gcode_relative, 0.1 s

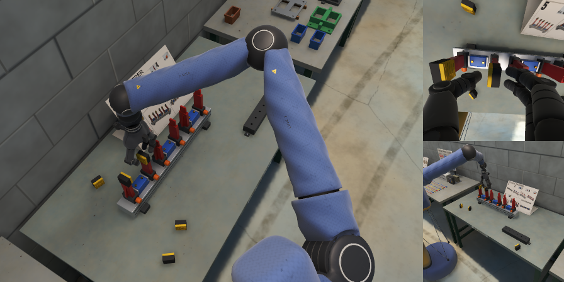R 812 -180 247, 1 -2 -100, 30 -95 2, 48, tips 0 -36 177, 15 34 178, -15 34 178. Base. Camera 107 147 1379, 41 -40 -82, -70 -71 0

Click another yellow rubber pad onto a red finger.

G91 G1 X-8.2 Y4.2 Z12.1 A0.2 B0.2 C1.0 S52.4
